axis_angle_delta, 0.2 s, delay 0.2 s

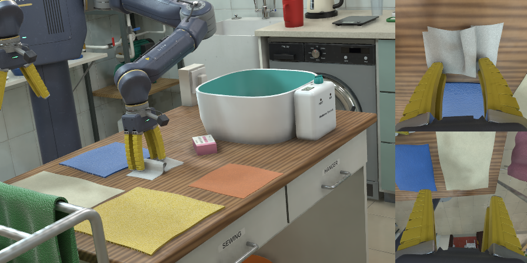R 592 -140 236, 0 0 -100, 37 -93 0, 110. L 624 172 10, 5 4 -100, 58 -81 0, 73. Camera 2342 -215 634, -91 29 -30, 33 94 -10

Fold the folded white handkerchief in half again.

right gripper: 11.0
left position: 0.2 0.0 0.5; rotation: 0.99 -0.15 0.04 0.4; gripper: 6.2
